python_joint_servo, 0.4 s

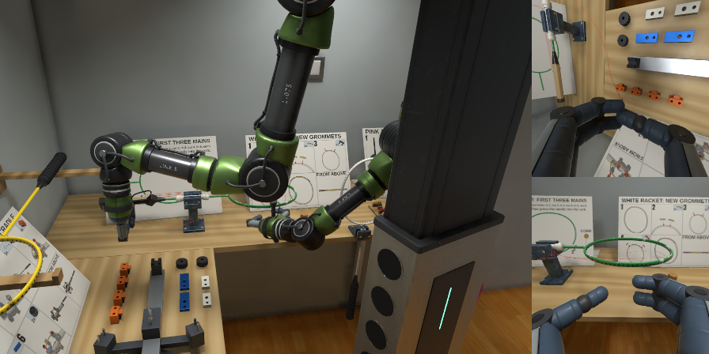R joints -71 9 40 -108 -49 -134, 414 98 911, 92 -30 -24, -28 -95 10, 29, tips 0 -23 130, 12 22 131, -12 22 131. L joints 52 4 96 -11 -103 -74, 374 529 1004, 46 -15 -88, -83 29 -48, 0, tips 0 4 129, 12 -4 131, -12 -4 131. Torso joints 844. Base. Camera -555 660 1561, 79 -45 -42, -49 -87 3
right.servo_j([-1.246, 0.162, 0.705, -1.886, -0.860, -2.333])
right.gripper.move(0.029)
right.move_thumb(0.000, -0.023, 0.130)
right.move_index(0.012, 0.022, 0.131)
right.move_middle(-0.012, 0.022, 0.131)
left.servo_j([0.909, 0.064, 1.678, -0.191, -1.792, -1.284])
left.gripper.move(0.000)
left.move_thumb(0.000, 0.004, 0.129)
left.move_index(0.012, -0.004, 0.131)
left.move_middle(-0.012, -0.004, 0.131)
torso.move(0.844)
base.move(0.000, 0.000, 0.000)

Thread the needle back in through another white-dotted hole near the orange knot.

right.move_thumb(0.000, -0.024, 0.129)
right.move_index(0.012, 0.022, 0.130)
right.move_middle(-0.012, 0.022, 0.130)
left.servo_j([0.930, 0.073, 1.676, -0.193, -1.795, -1.306])
left.move_thumb(0.000, 0.001, 0.127)
left.move_index(0.012, -0.001, 0.129)
left.move_middle(-0.012, -0.001, 0.129)
